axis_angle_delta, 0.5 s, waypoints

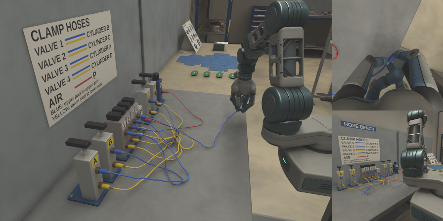R 313 -255 74, -3 -8 -100, -91 41 0, 3, tips 0 -12 159, 36 0 160, 0 10 158, 23 0 99. Base. Camera 407 831 606, 22 -86 -46, -97 -24 -1

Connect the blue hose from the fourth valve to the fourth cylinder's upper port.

gripper: 0.0; thumb: 0.0 0.9 -0.6; index: -0.7 0.0 -0.1; middle: 0.0 -1.3 -0.7; ring: 0.0 0.0 0.0
base: 0.0 0.0 0.0
